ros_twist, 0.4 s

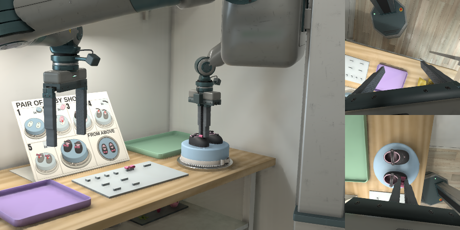R 343 -580 133, -2 0 -100, -88 47 2, 12. L 504 136 265, 0 0 -100, 0 100 0, 128. Base. Camera -131 1167 549, 32 -93 -19, -94 -33 2

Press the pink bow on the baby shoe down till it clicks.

right_twist: {linear: {x: -0.001, y: -0.001, z: 0.001}, angular: {x: 0.01, y: -0.01, z: 0.00}}
right_gripper: {position: 0.008}
left_twist: {linear: {x: 0.000, y: 0.001, z: 0.000}, angular: {x: 0.00, y: 0.00, z: 0.00}}
left_gripper: {position: 0.128}
cmd_vel: {linear: {x: 0.000, y: 0.000}, angular: {z: 0.000}}
